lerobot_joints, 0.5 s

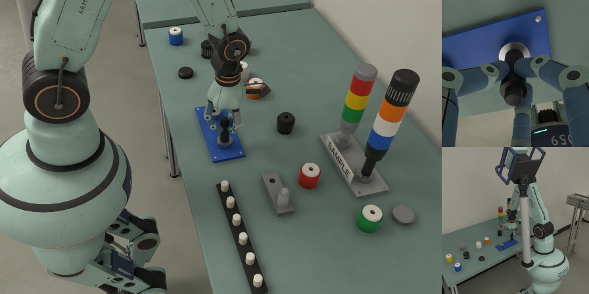R joints -6 17 132 -1 23 141, 337 36 82, 0 1 -100, -69 -72 -1, 15, tips 0 -16 144, 13 0 143, -9 17 144. Torso joints 282. Base. Camera 134 -693 804, 17 66 -73, 97 -24 1
{"j1.pos": -5.7, "j2.pos": 16.6, "j3.pos": 132.3, "j4.pos": -1.1, "j5.pos": 23.4, "j6.pos": 140.5, "grip.pos": 11, "thumb_x.pos": 0.0, "thumb_y.pos": -15.5, "thumb_z.pos": 144.5, "index_x.pos": 12.6, "index_y.pos": 0.4, "index_z.pos": 143.2, "middle_x.pos": -9.5, "middle_y.pos": 16.6, "middle_z.pos": 144.1, "t1.pos": 282.2, "forward.pos": 0.0, "left.pos": 0.0, "turn_left.pos": 0.0}

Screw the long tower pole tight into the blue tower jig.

{"j1.pos": -5.9, "j2.pos": 15.7, "j3.pos": 132.4, "j4.pos": -1.3, "j5.pos": 24.2, "j6.pos": 137.8, "grip.pos": 18, "thumb_x.pos": 0.0, "thumb_y.pos": -22.7, "thumb_z.pos": 144.9, "index_x.pos": 19.3, "index_y.pos": 5.2, "index_z.pos": 143.9, "middle_x.pos": -15.8, "middle_y.pos": 18.9, "middle_z.pos": 144.4, "t1.pos": 282.1, "forward.pos": -0.1, "left.pos": 0.2, "turn_left.pos": 0.0}
